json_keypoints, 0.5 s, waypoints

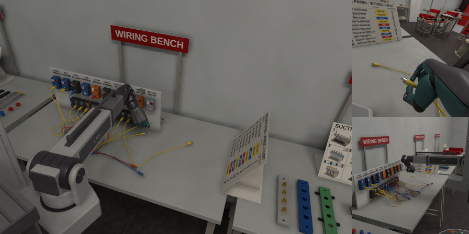R 651 90 131, 45 -16 -88, -54 -83 -12, 0, tips 17 35 105, 19 58 103, 7 33 71, -8 29 65, -17 31 57. Base. Camera -261 -678 1047, 68 44 -58, 58 -81 6
{"arm": {"points": [597.9, 109.3, 236.3, 656.8, 98.4, 131.8, 645.9, 81.8, 129.4], "thumb": [17.1, 35.0, 104.7], "index": [18.9, 58.5, 103.2], "middle": [6.9, 32.6, 71.2], "ring": [-7.9, 28.8, 64.7], "little": [-17.2, 30.5, 57.3]}, "base": [0.0, 0.0, 0.000]}

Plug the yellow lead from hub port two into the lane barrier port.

{"arm": {"points": [530.8, 171.5, 291.0, 594.2, 171.9, 188.6, 586.6, 153.6, 185.8], "thumb": [18.1, 45.3, 99.3], "index": [21.0, 48.4, 97.1], "middle": [6.9, 32.5, 70.1], "ring": [-7.9, 28.8, 62.7], "little": [-16.4, 30.6, 57.6]}}
